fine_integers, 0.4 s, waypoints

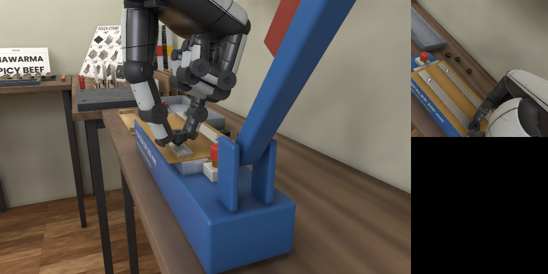R 519 -167 104, -1 1 -100, 97 26 -1, 6, tips 22 47 176, 23 84 178, 9 64 89, -15 61 79, -31 59 73. Base. Camera 411 -507 205, 37 88 -31, 92 -39 0
51913,-16709,10367,-19086,-24780,49,601,2207,4663,17649,2301,8413,17831,924,6374,8916,-1473,6083,7946,-3110,5921,7259,0,0,0

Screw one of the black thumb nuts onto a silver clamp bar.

51709,-16717,10296,-25267,-18703,17,0,2361,5584,17417,2429,7397,17526,913,6331,8967,-1430,6076,7947,-3034,5911,7269,-2,-5,-2
